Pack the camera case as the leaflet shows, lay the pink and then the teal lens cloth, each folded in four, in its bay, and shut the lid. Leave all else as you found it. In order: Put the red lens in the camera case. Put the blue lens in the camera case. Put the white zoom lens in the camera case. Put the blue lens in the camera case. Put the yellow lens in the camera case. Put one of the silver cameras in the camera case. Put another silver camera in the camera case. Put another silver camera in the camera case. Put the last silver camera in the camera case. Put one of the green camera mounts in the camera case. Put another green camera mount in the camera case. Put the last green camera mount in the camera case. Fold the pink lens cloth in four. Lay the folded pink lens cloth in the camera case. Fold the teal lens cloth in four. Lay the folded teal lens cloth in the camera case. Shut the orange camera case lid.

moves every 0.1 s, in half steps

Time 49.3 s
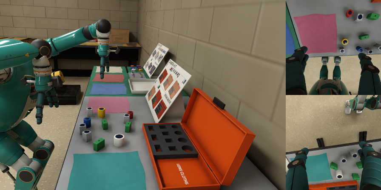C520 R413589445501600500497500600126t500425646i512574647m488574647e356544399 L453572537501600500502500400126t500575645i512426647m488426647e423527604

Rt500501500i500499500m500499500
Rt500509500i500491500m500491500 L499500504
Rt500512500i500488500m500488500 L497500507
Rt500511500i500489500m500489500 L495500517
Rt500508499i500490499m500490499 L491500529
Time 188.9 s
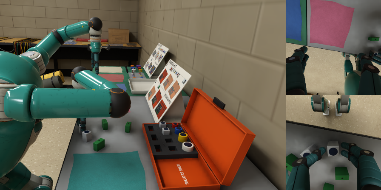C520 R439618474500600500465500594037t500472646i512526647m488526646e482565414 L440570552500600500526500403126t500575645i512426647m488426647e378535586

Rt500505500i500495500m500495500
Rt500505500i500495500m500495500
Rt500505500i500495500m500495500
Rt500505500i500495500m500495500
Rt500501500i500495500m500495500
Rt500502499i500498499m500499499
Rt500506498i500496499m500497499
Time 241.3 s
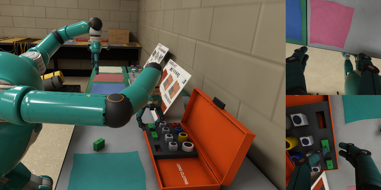C520 R511606457500600500400500497028t500477645i512522647m488522647e484561390 L440570552500600500526500403126t500575645i512426647m488426647e378535586

R427498479500526500500
R427498479499526502500e495498459
R427500479499528502500
R426500481499528502500
R426500481499526502500
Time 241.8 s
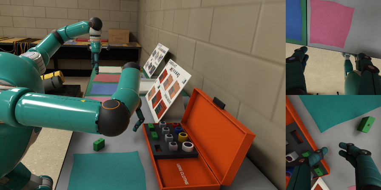C520 R490606452500600500403500523028t500477645i512522647m488522647e483562379 L440570552500600500526500403126t500575645i512426647m488426647e378535586

R426500481499526502500
R427498479499528502500
R426498481499528502500
R428500480499526502500
R434500482499524502500
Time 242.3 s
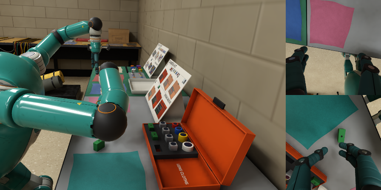C520 R470606446500600500412500547028t500477645i512522647m488522647e481562374 L440570552500600500526500403126t500575645i512426647m488426647e378535586

R445502487499520502500
R461504491500514500500e499492497
R479508494
R494510498499502502500
R500508500
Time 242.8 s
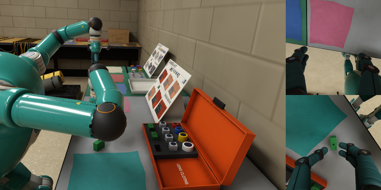C520 R462608445500600500416500554028t500477645i512522647m488522647e481561373 L440570552500600500526500403126t500575645i512426647m488426647e378535586

hold
hold
R500504500t500496500i500503500m500504500
R500510500
R500516500501502498500t500497500i500503500
R498522499
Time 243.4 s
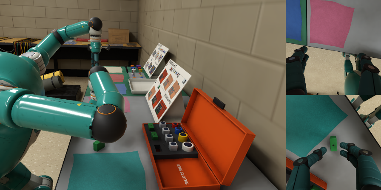C520 R463610445500600500416500555034t500474645i512525647m488525647e481563373 L440570552500600500526500403126t500575645i512426647m488426647e378535586

R498524499
R500526500
R500526500
R500524500
R498518499
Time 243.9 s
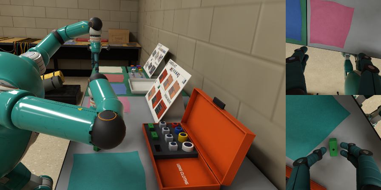C520 R462617445500600500417500555035t500474645i512525647m488526647e481567372 L440570552500600500526500403126t500575645i512426647m488426647e378535586

R499512502
hold
R500502500
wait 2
Rt500504500i500495500m500495500
Rt500505500
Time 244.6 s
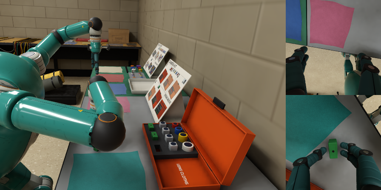C520 R462619445500600500417500555034t500474645i512525647m488525647e481568372 L440570552500600500526500403126t500575645i512426647m488426647e378535586

Ri500495500m500495500
Rt500505500i500495500m500494500
Rt500505500i500495500m500495500
Rt500505500i500495500m500494500
Rt500502500i500495500m500494500
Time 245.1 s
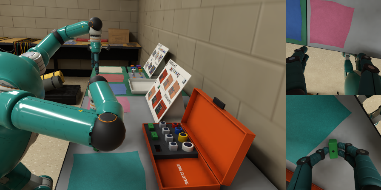C520 R462619445500600500417500555020t500481646i512518647m488518647e481568372 L440570552500600500526500403126t500575645i512426647m488426647e378535586

Rt500502499i500498499m500498499
Rt500505498i500496498m500496498
Rt500509497i500495498m500495498
Rm500495498
Rm500494498
Ri500494498
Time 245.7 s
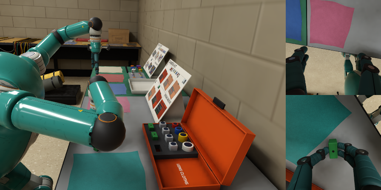C520 R462619445500600500417500555018t500482645i512517647m488517647e481568372 L440570552500600500526500403126t500575645i512426647m488426647e378535586

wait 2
R500498500
R500494500
R500492500
R500492500
R500494500
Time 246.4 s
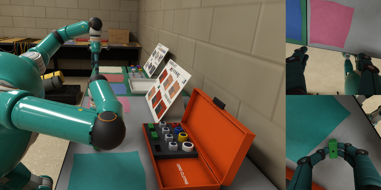C520 R462617445500600500417500555018t500482645i512517647m488517647e481567373 L440570552500600500526500403126t500575645i512426647m488426647e378535586

R500494500
hold
hold
hold
R500494500
R500488500
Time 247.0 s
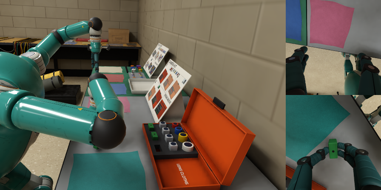C520 R462616445500600500417500555018t500482645i512517647m488517647e481567373 L440570552500600500526500403126t500575645i512426647m488426647e378535586

R500478500
R503468499
R511464500500498500500
R522464498500494500500
R545478496500486500500
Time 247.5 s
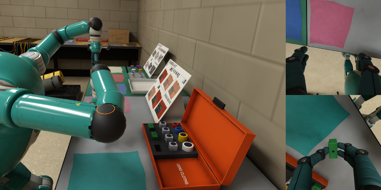C520 R466607444500600500415500552018t500482645i512517647m488517647e481562372 L440570552500600500526500403126t500575645i512426647m488426647e378535586

R562492495500478500500
R571498494500474500500
R572500492500474500500
R572502492500474500500
R573500495500474500500
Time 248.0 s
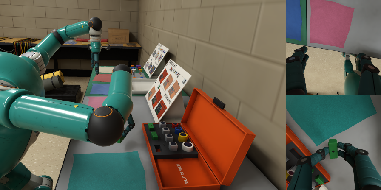C520 R486607442499600500405499530018t500482645i512517647m488517647e480562369 L440570552500600500526500403126t500575645i512426647m488426647e378535586

R573500495501476498500e500494500
R571500494501476498500
R572500492501474498500
R573502495501474498500
R573500495500474500500
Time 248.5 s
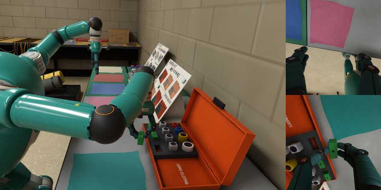C520 R506607441499600500400499506018t500482645i512517647m488517647e480562371 L440570552500600500526500403126t500575645i512426647m488426647e378535586

R571500494498476499500
R567500495499476497500
R559500493501478498500
R541508495501486498500
R522516498501492498500
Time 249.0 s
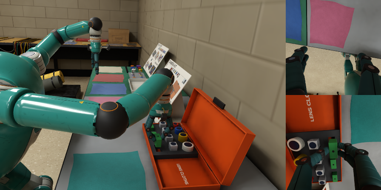C520 R521608439500600500401500488018t500482645i512517647m488517647e482562377 L440570552500600500526500403126t500575645i512426647m488426647e378535586

R508516501
R504512501
R500508500
hold
hold
hold
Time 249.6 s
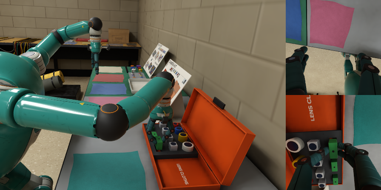C520 R522610439500600500401500487018t500482645i512517647m488517647e482563377 L440570552500600500526500403126t500575645i512426647m488426647e378535586

hold
R500502500500502500500
hold
R500504500
R500504500
R500504500
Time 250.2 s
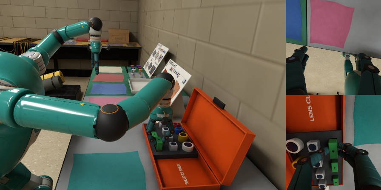C520 R522611439500600500401500488018t500482645i512517647m488517647e482564377 L440570552500600500526500403126t500575645i512426647m488426647e378535586

R500504500
R500508500
R500508500
R500508500
R500510500
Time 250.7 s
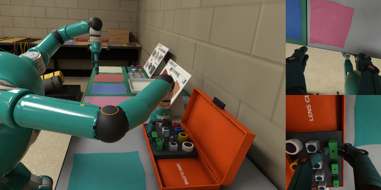C520 R522613439500600500401500488018t500482645i512517647m488517647e482565377 L440570552500600500526500403126t500575645i512426647m488426647e378535586

R498510499
R500508500
R500508500
R500510500
R500510500
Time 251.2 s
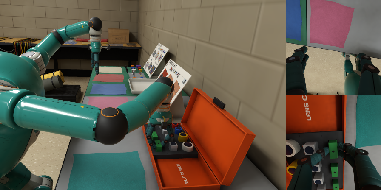C520 R522616439500600500401500488018t500482645i512517647m488517647e482566377 L440570552500600500526500403126t500575645i512426647m488426647e378535586

R500508500
R500508500
R500506500e499498497
Re499496497
R500500500
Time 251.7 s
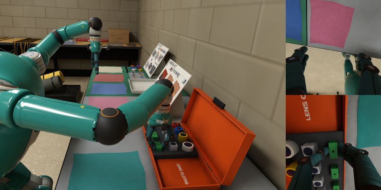C520 R522617439500600500401500488018t500482645i512517647m488517647e482566376 L439570552500600500526500403126t500575645i512426647m488426647e378535586

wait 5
Rt500505498i500497499m500496499
Rt500501500i500499500m500499500
Rt500499500i500501500m500501500
Rt500497500i500503500m500503500
Rt500496500i500504500m500504500
hold
hold
Rt500498500
